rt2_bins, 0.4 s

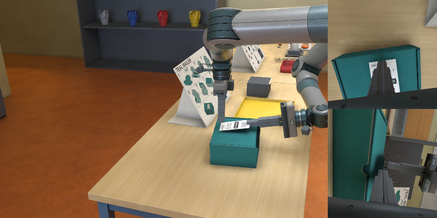R 472 -73 889, 98 11 -17, 17 2 98, 0. L 580 -59 902, 0 1 -100, 11 -99 -1, 0. Base. Camera 282 1271 1511, 35 -86 -38, -93 -35 -5

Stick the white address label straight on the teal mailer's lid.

0 128 127 125 128 126 128 255 128 128 116 128 128 128 255 128 128 128
